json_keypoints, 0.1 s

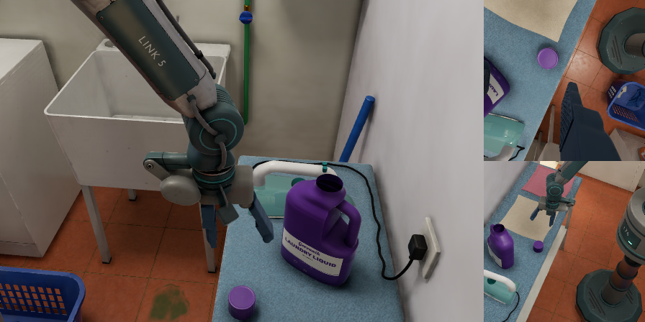R 521 -196 239, 0 1 -100, -79 62 0, 78. Camera 257 -583 808, 48 59 -65, 77 -63 0
{"arm": {"points": [520.8, -196.7, 359.2, 559.3, -226.3, 239.0, 482.2, -165.7, 239.3]}}

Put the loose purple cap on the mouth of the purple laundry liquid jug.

{"arm": {"points": [513.6, -211.5, 308.7, 557.3, -234.5, 188.8, 470.9, -188.2, 188.5]}}
